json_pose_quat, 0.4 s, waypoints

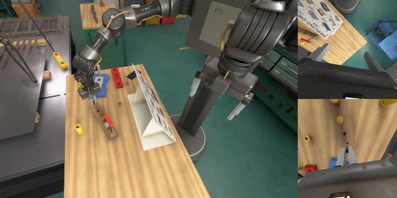R 613 -436 927, 0 0 -100, 98 -20 0, 9. L 511 132 1317, 0 0 -100, 0 100 0, 110. Base. Camera 845 163 1635, -52 -40 -76, -67 74 6
{"right": {"position": [0.613, -0.436, 0.927], "rotation": [0.001, 0.774, 0.633, 0.002], "gripper": 0.009}, "left": {"position": [0.511, 0.132, 1.317], "rotation": [0.002, 0.001, -1.000, 0.000], "gripper": 0.110}, "base": [0.000, 0.000, 0.000]}

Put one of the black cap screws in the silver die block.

{"right": {"position": [0.585, -0.461, 1.000], "rotation": [-0.002, 0.824, 0.567, 0.000], "gripper": 0.000}, "base": [0.000, 0.000, -0.001]}
